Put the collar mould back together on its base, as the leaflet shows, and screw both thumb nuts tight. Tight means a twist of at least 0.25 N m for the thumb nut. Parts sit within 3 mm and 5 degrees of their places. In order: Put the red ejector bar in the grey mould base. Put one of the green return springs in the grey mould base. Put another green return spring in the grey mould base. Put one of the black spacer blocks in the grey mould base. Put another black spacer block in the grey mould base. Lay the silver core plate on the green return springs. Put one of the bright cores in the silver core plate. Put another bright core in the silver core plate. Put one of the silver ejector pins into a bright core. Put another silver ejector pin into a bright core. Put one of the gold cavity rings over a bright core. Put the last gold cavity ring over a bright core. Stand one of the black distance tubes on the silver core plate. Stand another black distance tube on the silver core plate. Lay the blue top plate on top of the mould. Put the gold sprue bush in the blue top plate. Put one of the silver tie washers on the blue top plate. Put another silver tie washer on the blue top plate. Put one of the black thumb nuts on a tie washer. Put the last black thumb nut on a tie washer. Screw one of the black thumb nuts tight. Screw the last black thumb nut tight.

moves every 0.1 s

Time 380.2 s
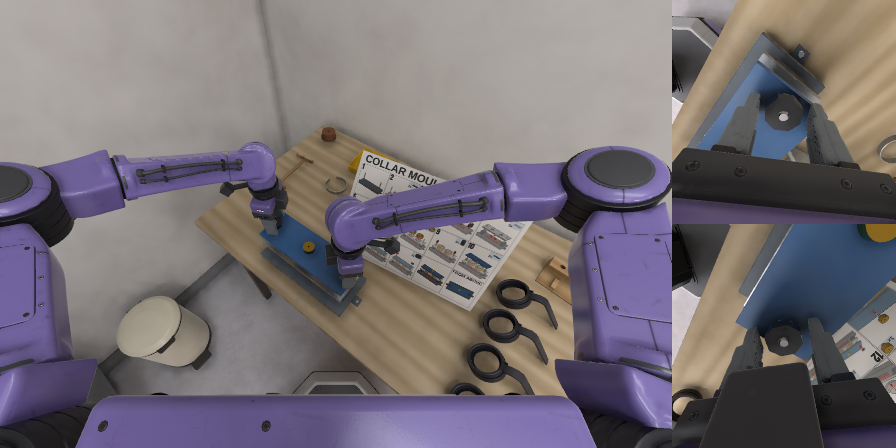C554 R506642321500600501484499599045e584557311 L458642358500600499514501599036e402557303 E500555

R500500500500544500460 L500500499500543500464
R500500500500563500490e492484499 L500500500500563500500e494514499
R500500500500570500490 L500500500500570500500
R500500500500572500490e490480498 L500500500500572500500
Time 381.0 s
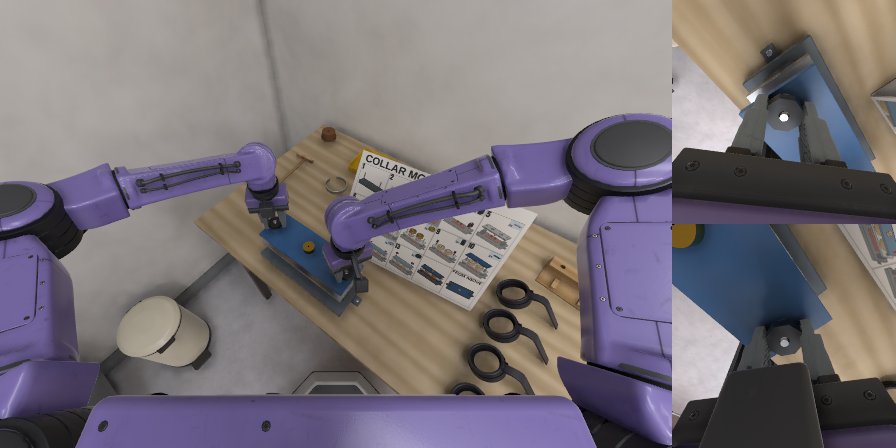C554 R506642321500600501591499542034e577545310 L458642358499600500599501513034e399565302 E500555

R500500500500570500500 L500500500500570500500
R500500500500562500500e486481495 L500500500500562500500
R500500500500549500500 L500500500500550500500
R500500500500531500500 L500500500500531500500
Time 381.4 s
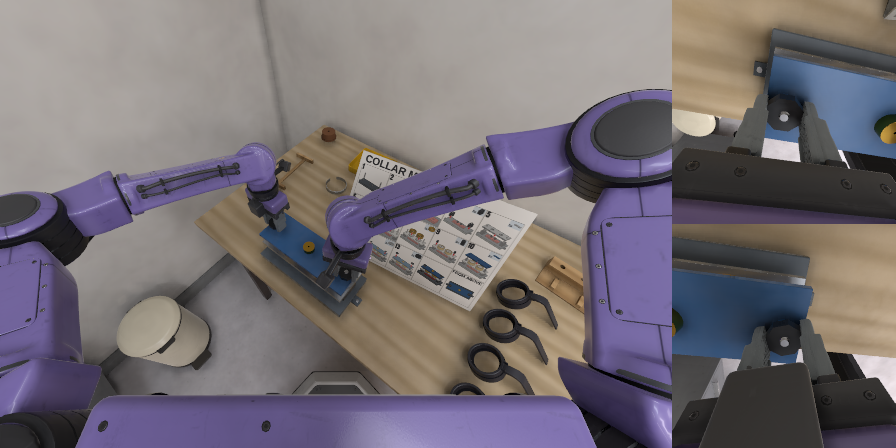C554 R506642321501600500592499461034e572538308 L458642358500600501577501436034e398569302 E500555

hold
hold
hold
hold
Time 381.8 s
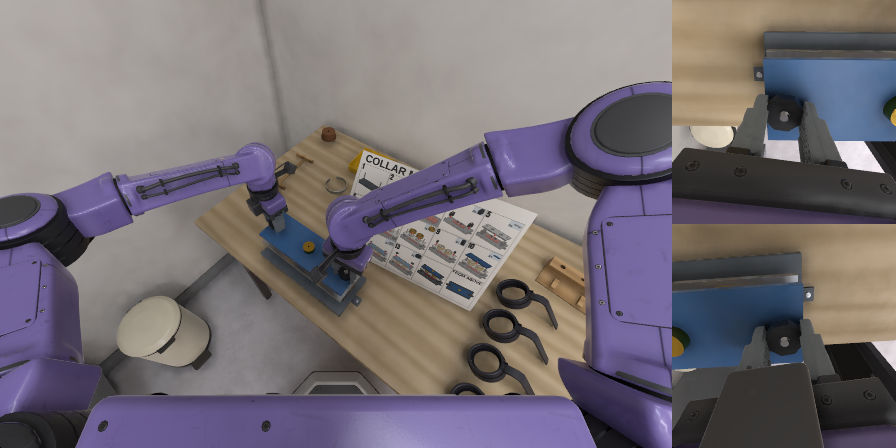C554 R506642321501600500586499449034e571536308 L458642358500600501567501426034e398569302 E500555

R500500500500493500516 L500500500500493500516
R500500500500484500500 L500500500500484500500e500500500
R500500500500466500500e511513504 L500500500500466500500
R500500500500451500500 L501500500500451500500
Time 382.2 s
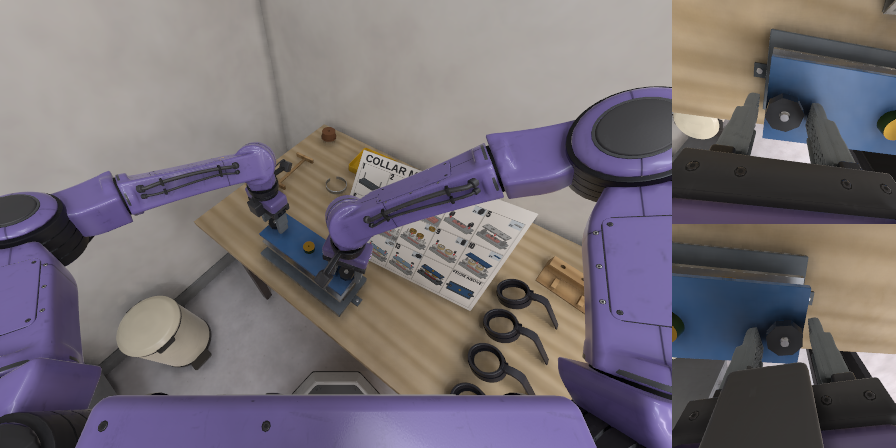C554 R506642321501600500593499463050e572538308 L458642358500600501578501437050e398568302 E500555

R500500500500440500500e516522506 L501499500500440500500e503490502
R500500500500435500500 L501499500500435500500
R500500500500434500500e515523505 L500500500500434500500
R500500500500434500500 L500500500500434500500e504488502
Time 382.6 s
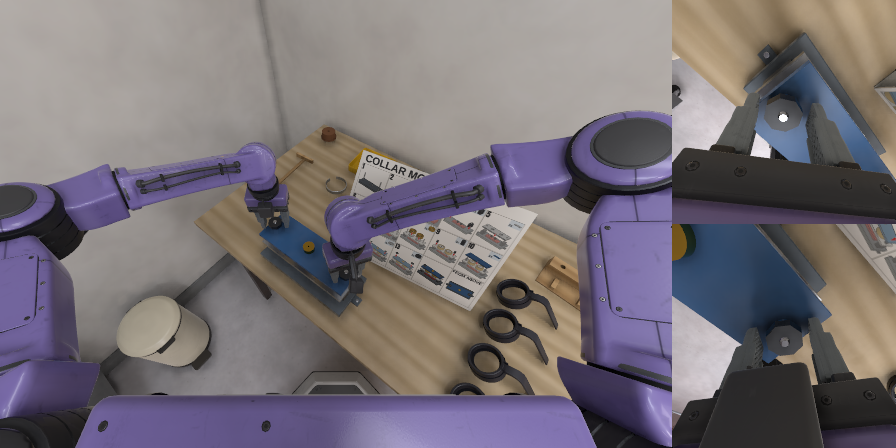C554 R506642321500600500591500542050e577545310 L458642358500600500599500513050e399565302 E500555

R500500500500434500500 L500500500500434500500
R500500500500434500500e511521502 L500500500500434500500e503489502
R500500500500434500500 L500499500500434500500
R500500500500434500500e510521502 L500500499500434500500e505489501
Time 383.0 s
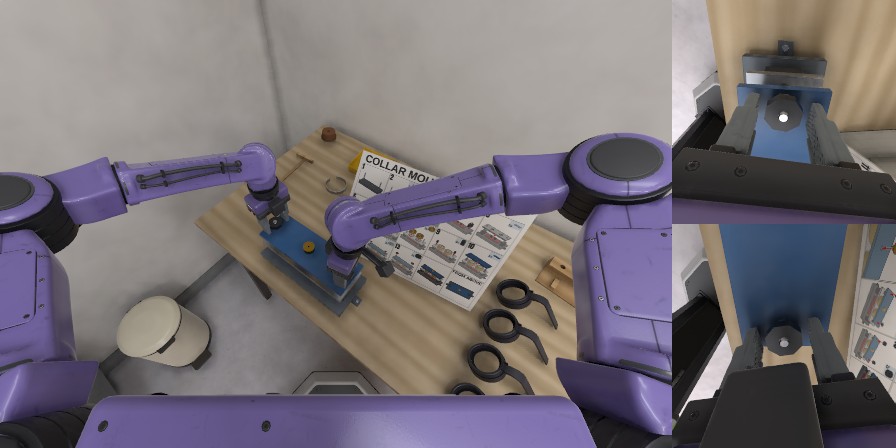C554 R506642321500600500546500589050e581552311 L458642358500600500570500571050e400561303 E500555

R500500500500434500500 L500499500500434500500
R500500500500434500500e508522501 L500500500500434500500
R500500500500434500500 L500499500500434500500
R500500500500434500500e507520500 L500500500500434500500e506487501
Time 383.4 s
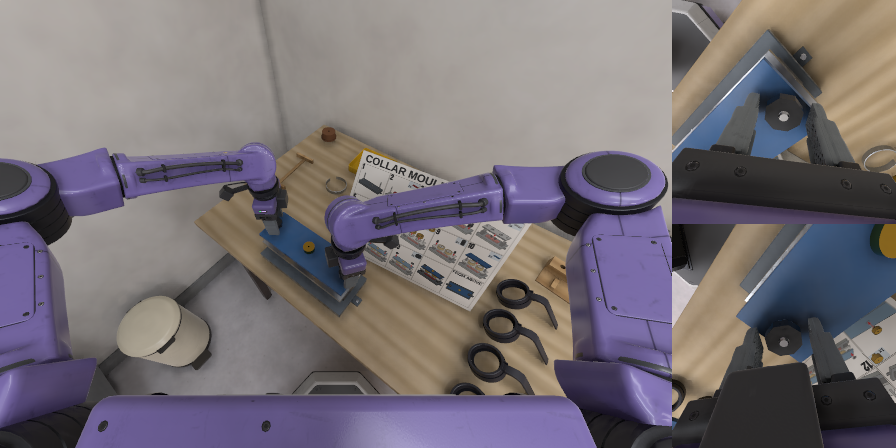C554 R506642321500600500463500593050e584558311 L458642358500600500492500600050e402556303 E500555

R500500500500434500500 L500500500500434500500
R500500499500434500500e507517499 L500500499500434500500
R500500500500434500500 L500499500500434500500
R500500500500434500500e506518499 L500499500500434499500e509485501
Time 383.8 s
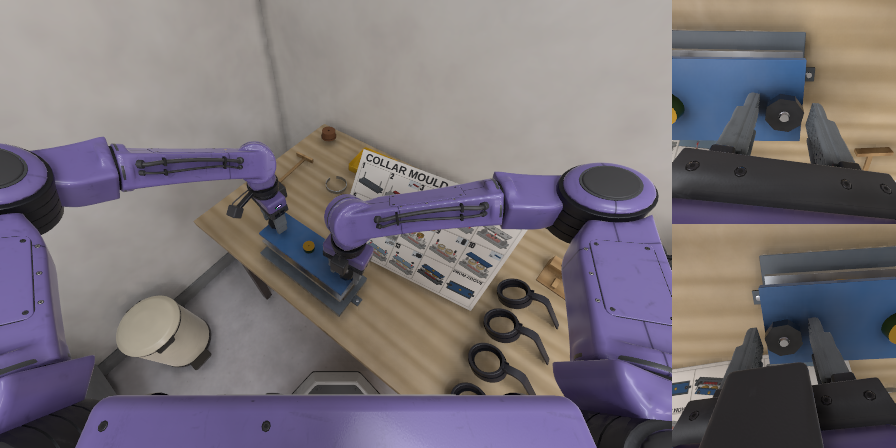C554 R506641321500600500409500542050e586563311 L458641358500600500426500567050e405550304 E500555

R500500500500434500500 L500499500500434499500
R500500500500437501500e505517498 L500500500500437500500e510484501
R500501500500455501500 L500500500500455500500
R500500499500478500460 L500500500500477500460
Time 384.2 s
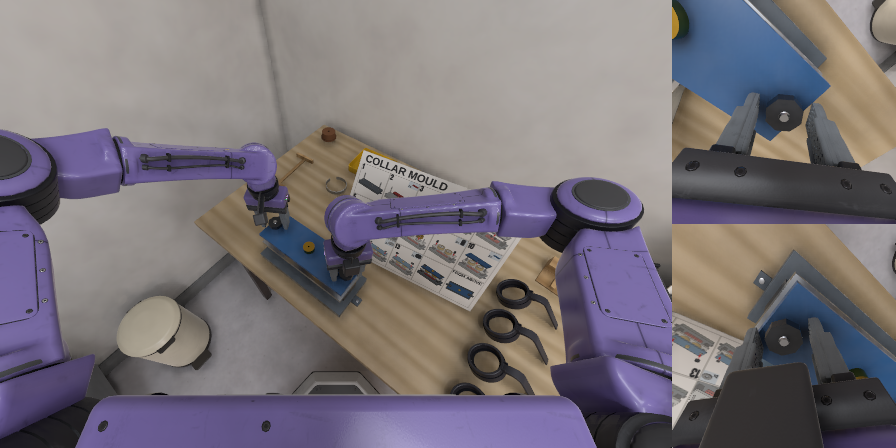C554 R506642321499600499402499478050e587569311 L458642358500600500400500508050e408546304 E500555

R500500500501505500460 L500500500500504500460
R500500500501523500460e499494501 L500500499499523500464
R500500500500535500490 L500500499499535500500
R500500500500539500490e497494501 L500500499499539500500
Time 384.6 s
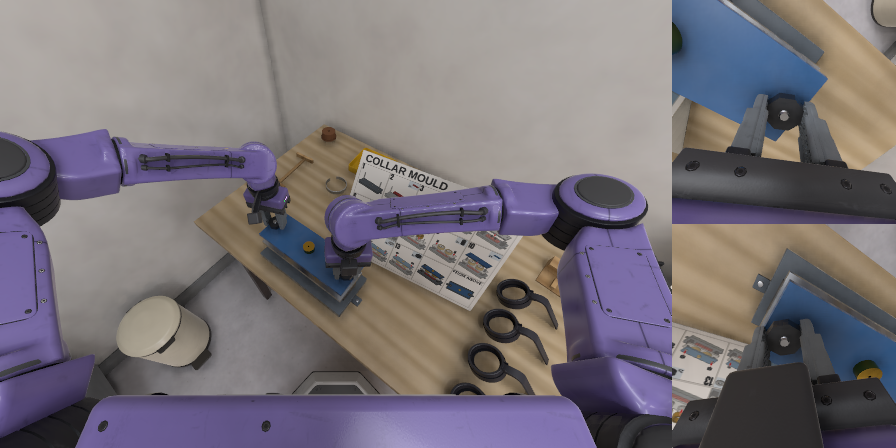C554 R506642321500600500400500502034e587568311 L458641358500600500405500531034e408547304 E500555

R500500500500540500490 L500500499500540500500e492512500
R500500500500540500500 L500500499500540499500
R500500500500539500500 L500500499500540500500
R500500500500539500500 L500500499499540500500
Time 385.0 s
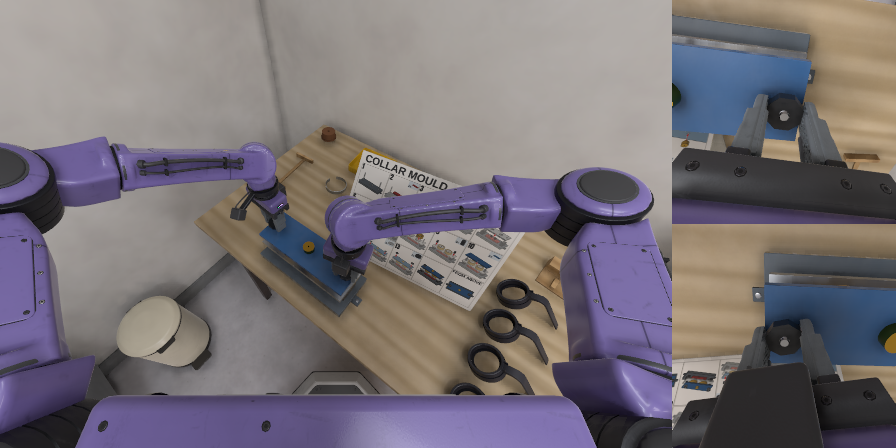C554 R506642321499600500411500546034e586565311 L458642358500600500428500570034e405550304 E500555

R500500500500539500500e497490501 L500500499499539500500e495511500
R500500500500539500500 L500500499499539500500
R500500500500539500500e498492500 L500500499499539500500
R500500500500539500500 L500500500499540500500
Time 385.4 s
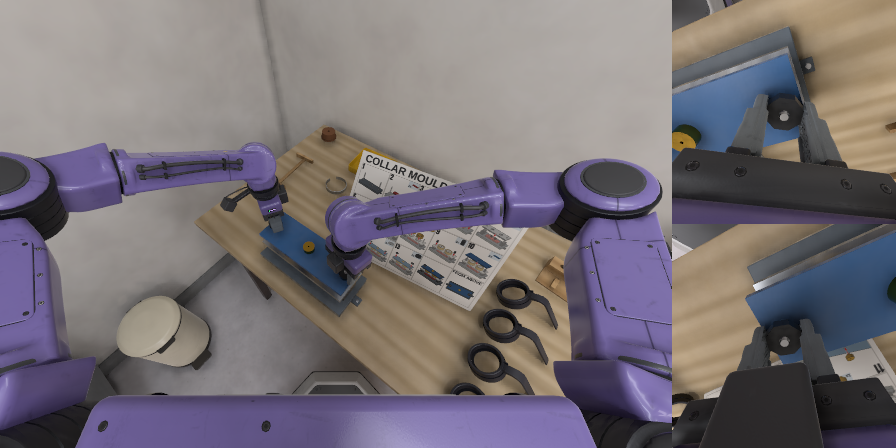C554 R506642321499600500440500580034e585561311 L458642358500600500466500594034e403553304 E500555

R499500500500540500500 L500500500499540500500
R499500500500538500500e494491501 L500500500499538500500
R499500500500532500500 L499500500499531500500e497507500
R499500500500523500500 L499500500499523500500
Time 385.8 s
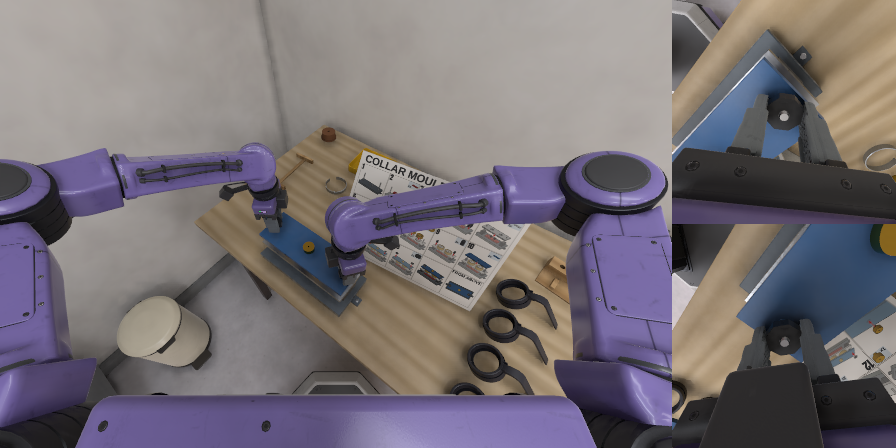C554 R506643321500600500476500597034e584559311 L458642358500600500506500600034e402556304 E500555

R499500500500517500500 L499500500499517500500
R500500500500499500500 L500500500500499500500
hold
R500500500500493500500
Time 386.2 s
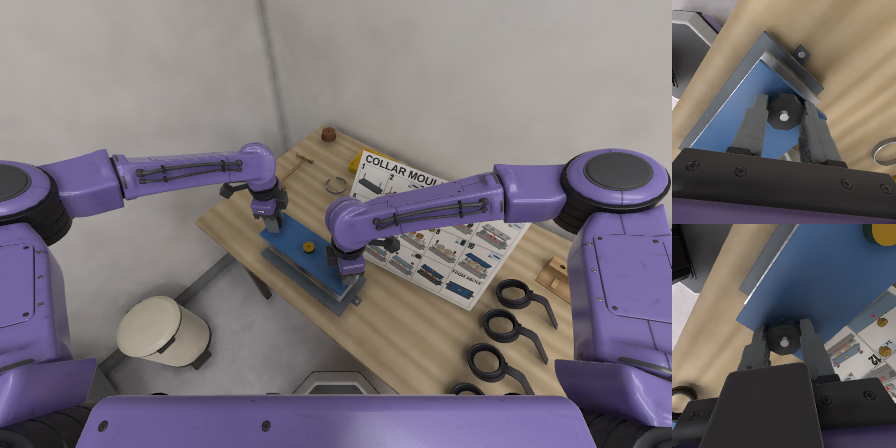C554 R506643321500600500480500598034e584558311 L458642358500600500509500600034e402557303 E500555

hold
hold
R500500500500502500500
R500500500500506500500
R500500500500509500500
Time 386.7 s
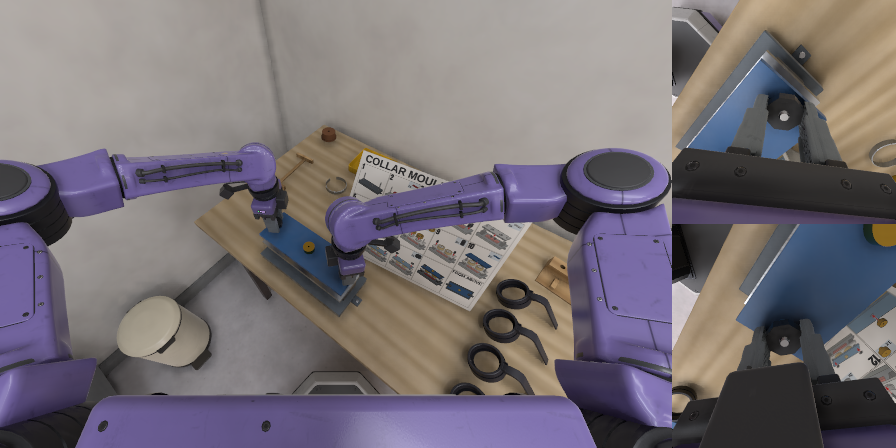C554 R506643321500600500482500598034e584557311 L458642358500600500508500600034e402556303 E500555

R500500500500511500500
R500500500500509500500e500500500 L500500500500500500500
R500500500500508500500
R500500500500498500500
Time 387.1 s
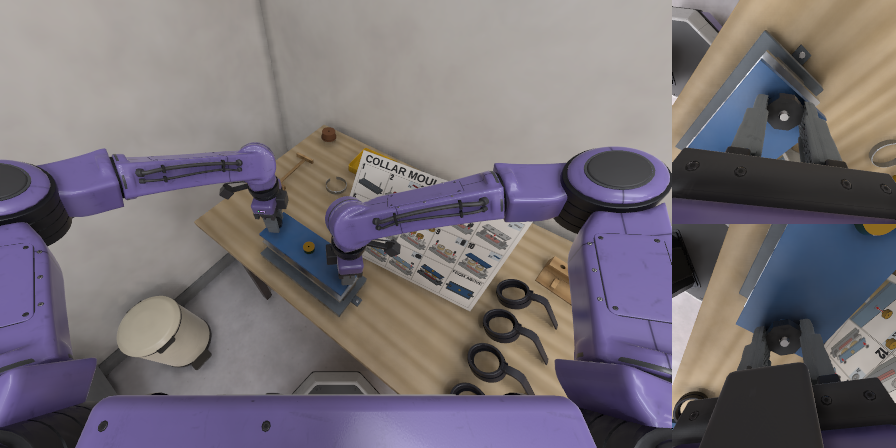C554 R506642321500600500490500599034e584557311 L458642358500600500508500600034e402556303 E500555

hold
hold
hold
hold
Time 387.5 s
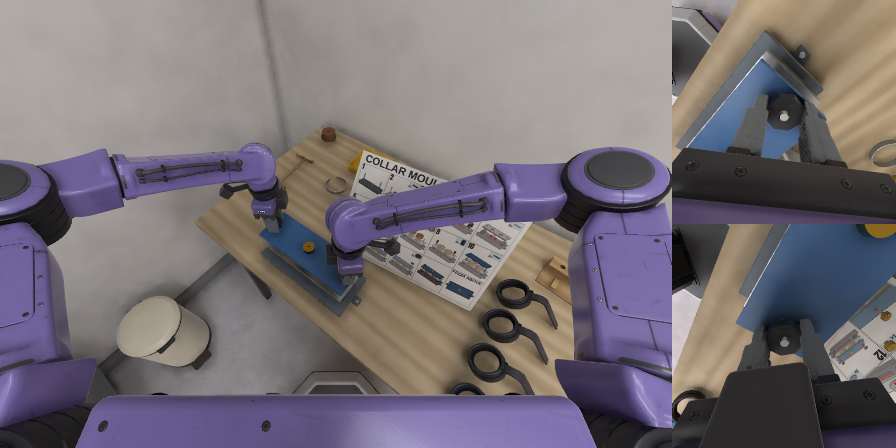C554 R506642321500600500488500599034e584557311 L458642358500600500508500600034e402556303 E500555

L500500500500507500500
L499500500500513500500
L499500500500519500500
L499500500500520500500
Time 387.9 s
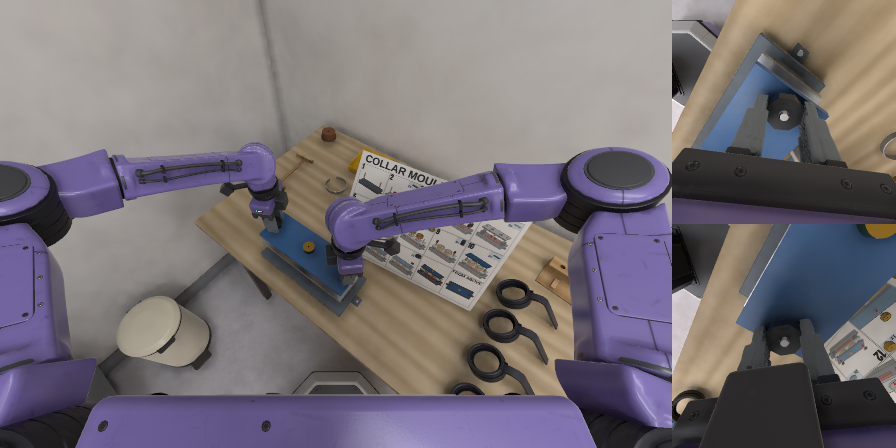C554 R506642321500600500487500599034e584557311 L458642358500600500521500598034e402557303 E500555

L499500500500518500500
R500500500500500500500 L500500500500498500500
hold
hold
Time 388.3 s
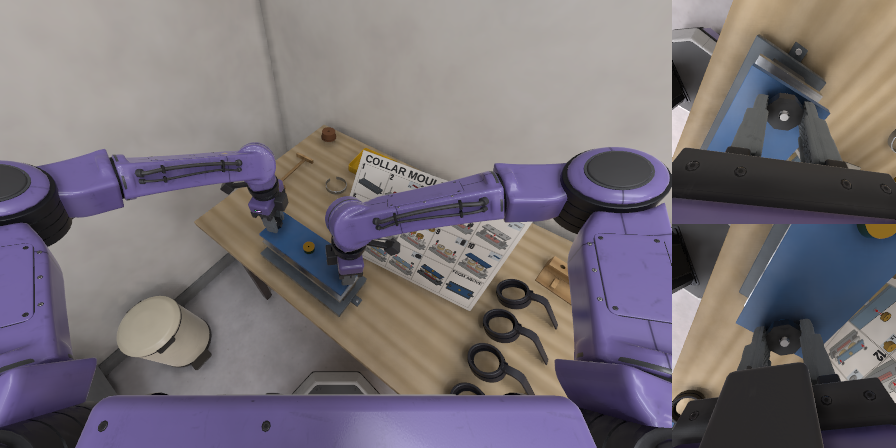C554 R506642321500600500487500599034e584557311 L458642358500600500524500597034e402557303 E500555

hold
hold
R500500500500504500500
R500500500500507500500
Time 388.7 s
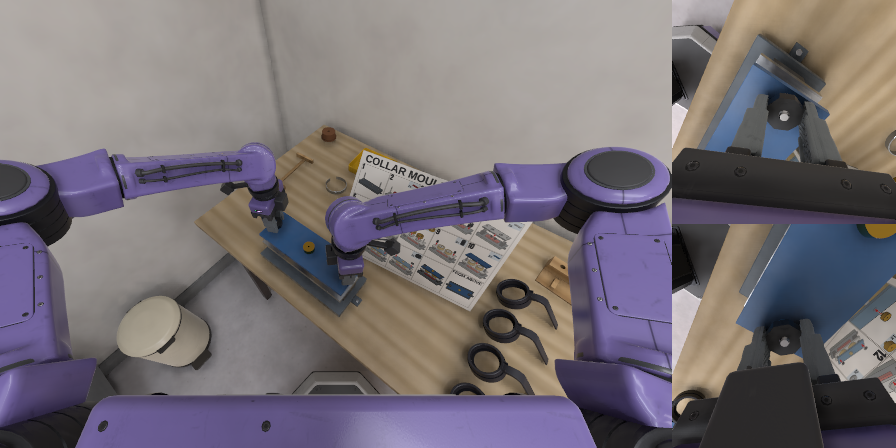C554 R506642321500600500488500599034e584557311 L458642358500600500523500597034e402556303 E500555

R500500500500510500500
R500500500500511500500
R500500500500510500500
hold
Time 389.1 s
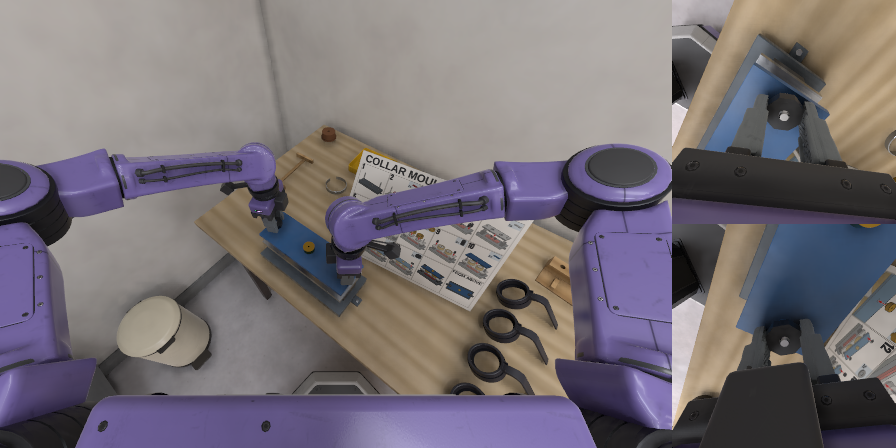C554 R506642321500600500498500600034e583556311 L458642358500600500523500597034e402556303 E500555

R500500500500506500500
R500500500500505500500
R500500500500505500500
R500500500500505500500
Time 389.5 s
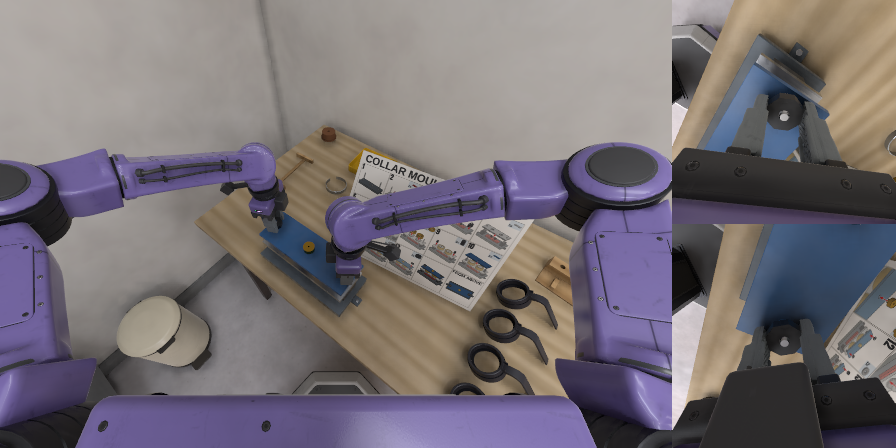C554 R506642321500600500502500600034e583555311 L458642358500600500523500597034e402556303 E500555

hold
hold
hold
hold
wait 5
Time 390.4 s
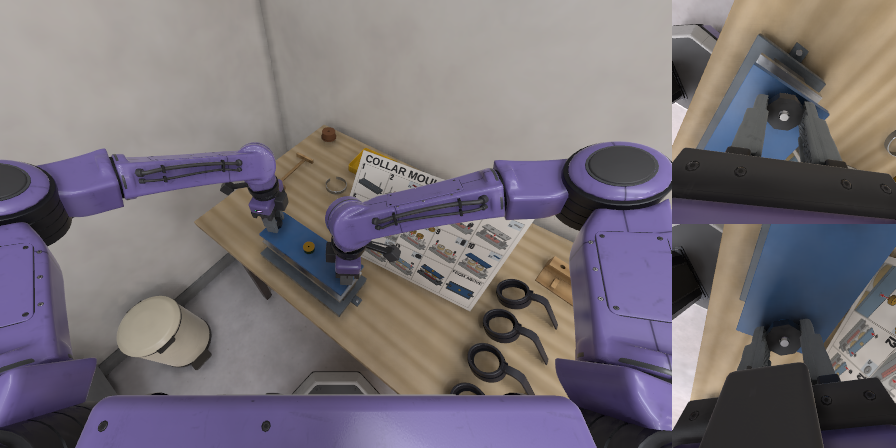C554 R506642321500600500504500600034e583555311 L458642358500600500522500597034e402556303 E500555

R500500500500501500516 L500500500500503500500
L500500500500507500500
L500500500500510500500
L500500500500512500500
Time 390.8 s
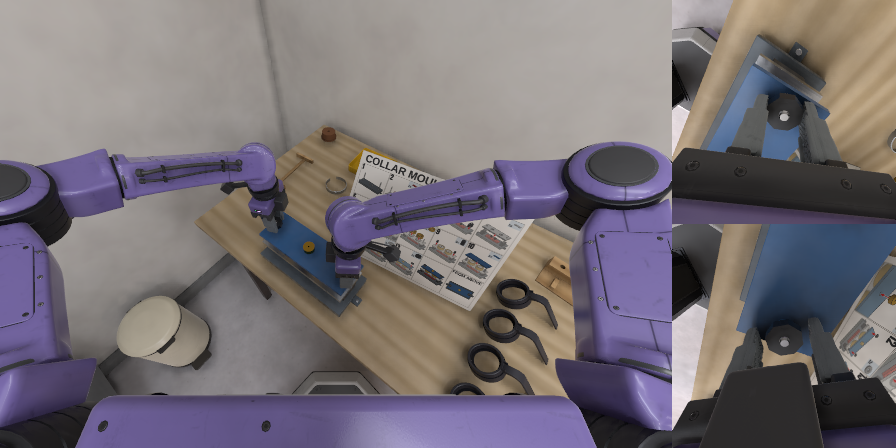C554 R506642321500600500504500600050e583555311 L458642358500600500527500596034e402556303 E500555

L500500500500512500500
L500500500500511500500
L500500500500508500500e497505499
hold
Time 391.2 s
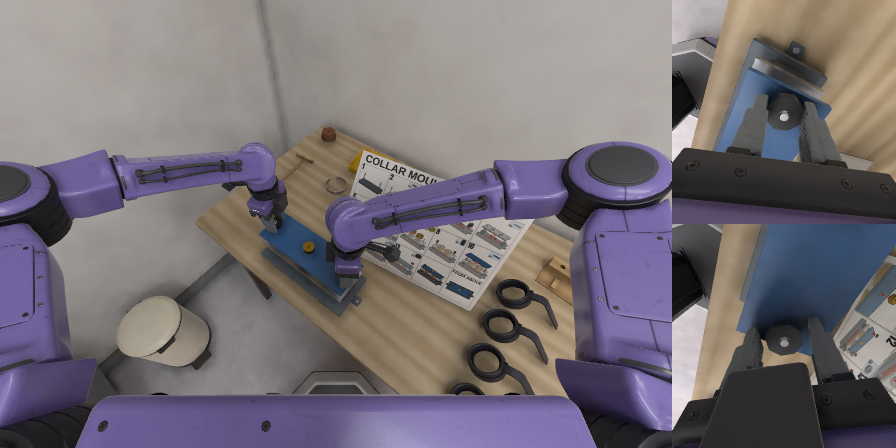C554 R506642321500600500505500600050e583555311 L458642358500600500537500593034e402557303 E500555

hold
hold
hold
L500500500500502500516
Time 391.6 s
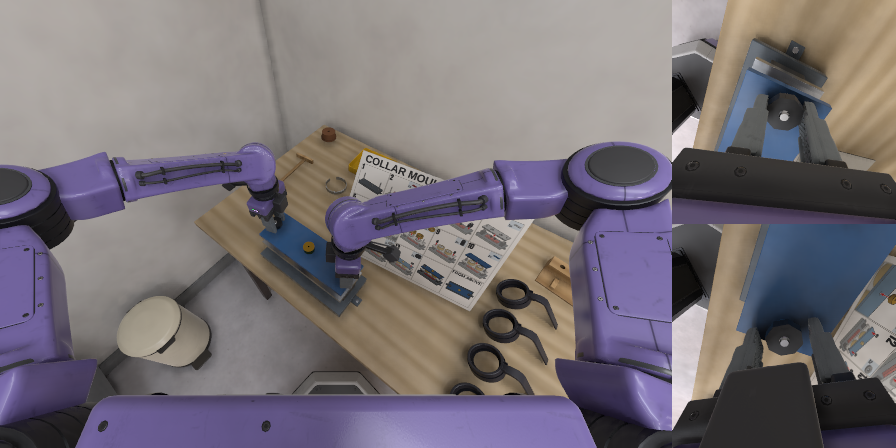C554 R506643321500600500505500600050e583555311 L458642358500600500538500593037e401558303 E500555

hold
hold
hold
R500495500 L500495500
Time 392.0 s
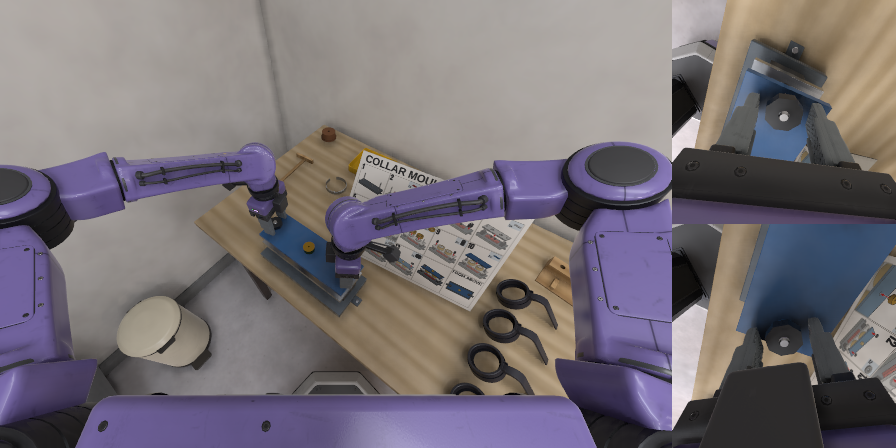C554 R506643321500600500505500600050e583555311 L458642358500600500539500592050e401558303 E500555

R500487500e503496498 L500487500
R502478500 L498477499
R505473500500501500500 L495471496500499500500
R514469501500503500500 L485468490500497500500
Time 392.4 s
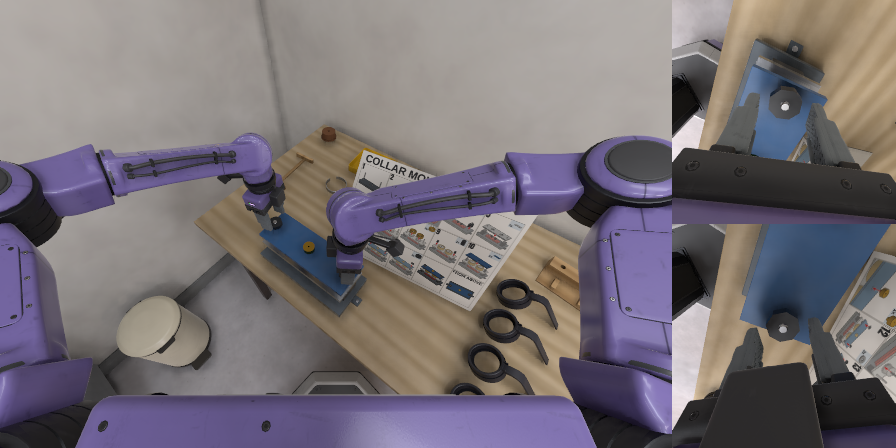C554 R507636321500600500505500600050e585552310 L457635357500600500539500592050e400555302 E500555

R528467502500505500500e529481483 L472467482500495500500
R541465503500507500500e541484476 L460466474500494500500
R552465504500508500500e549487469 L452467468499494500500
R557467504500508499500e552490464 L448469465499494500500
